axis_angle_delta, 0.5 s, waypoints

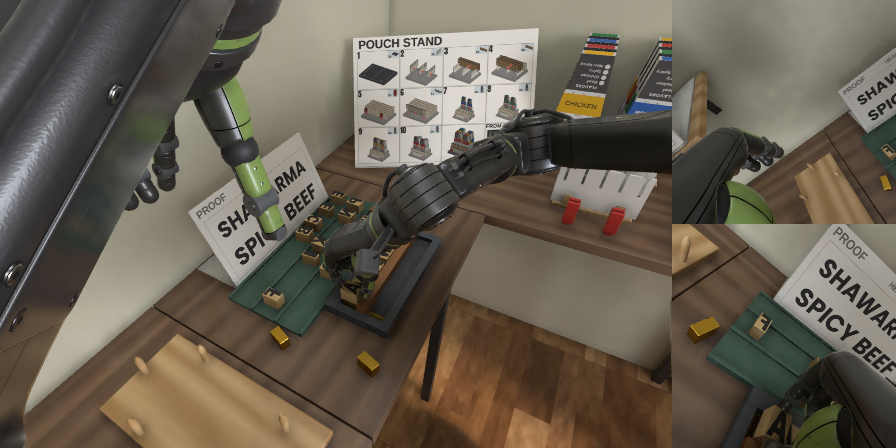R 458 -87 44, -4 -1 -100, 100 -3 -4, 13, tips 15 27 124, 15 67 125, 7 45 63, -10 43 56, -22 42 51. L 448 116 352, 0 0 -100, -100 0 0, 96, tips 15 12 123, 21 -106 124, 4 -106 125, -13 -107 122, -28 -104 102. Base. Camera 240 256 514, 44 -63 -64, -85 -52 -7

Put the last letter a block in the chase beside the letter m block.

right position: -0.2 -1.0 -0.5; rotation: -0.09 0.40 0.91 0.1; gripper: 0.0; thumb: 0.2 1.7 -0.5; index: 0.2 -1.7 -0.5; middle: 0.0 0.0 0.0; ring: 0.0 0.0 0.0; little: 0.0 0.0 0.0
left position: 0.0 0.0 0.0
base: 0.0 0.0 0.0
